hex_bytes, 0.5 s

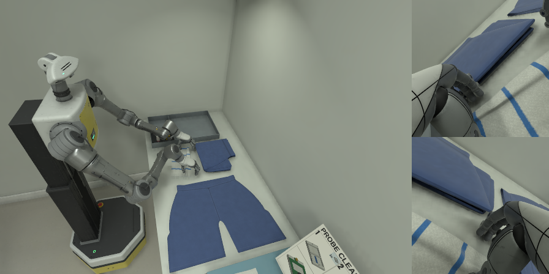R -36 1142 979, 3 100 1, 100 -3 1, 63, tips 12 11 134, 25 90 135, 6 90 135, -11 91 131. L -74 1140 1194, 8 100 1, -100 8 0, 73, tips 11 -6 134, 25 -95 135, 7 -95 135, -11 -96 131. Base. Camera 1159, 4 65 76, 100 -6 0

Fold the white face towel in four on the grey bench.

8008147778008008005C17FE8388018008008008008008008008008007FA7F97978008008004D9800800800800800800800800800800800800800800800
